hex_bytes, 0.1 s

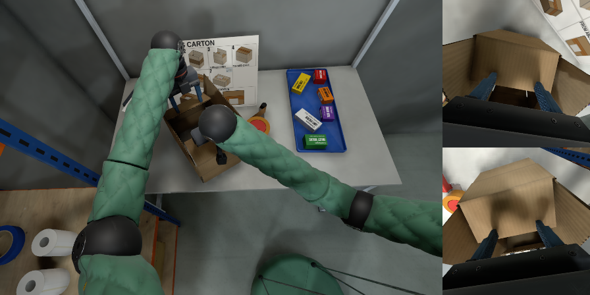R -78 605 345, -22 90 38, -87 0 -49, 79. L -151 603 471, 9 98 -16, 87 0 50, 80. Base. Camera 845, -5 90 44, 100 6 0

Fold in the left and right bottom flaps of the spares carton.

7EF7FA83B7DE80B7D146F7FA7EB82F7F47FF7C8464800800800
